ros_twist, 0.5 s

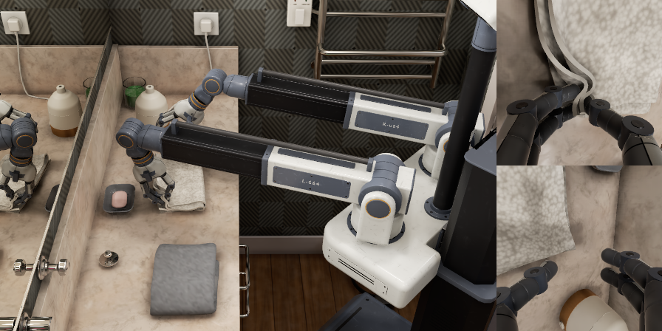R 741 284 114, 43 41 -80, 54 59 60, 46, tips 0 -32 145, 12 31 147, -12 31 147. L 607 427 36, -20 -21 -96, -65 -70 29, 0, tips 0 8 146, 12 -7 147, -12 -7 147. Camera -540 1280 1308, 53 -56 -63, -72 -70 1

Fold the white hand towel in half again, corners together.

right_twist: {linear: {x: 0.000, y: 0.000, z: 0.000}, angular: {x: 0.00, y: 0.00, z: 0.00}}
right_gripper: {position: 0.046}
right_thumb: {thumb_x: 0.000, thumb_y: 0.000, thumb_z: 0.000}
right_index: {index_x: 0.000, index_y: 0.000, index_z: 0.000}
right_middle: {middle_x: 0.000, middle_y: 0.000, middle_z: 0.000}
left_twist: {linear: {x: -0.008, y: -0.009, z: 0.002}, angular: {x: 0.00, y: 0.00, z: 0.00}}
left_gripper: {position: 0.000}
left_thumb: {thumb_x: 0.000, thumb_y: 0.079, thumb_z: 0.037}
left_index: {index_x: 0.000, index_y: -0.072, index_z: 0.024}
left_middle: {middle_x: 0.000, middle_y: -0.074, middle_z: 0.026}
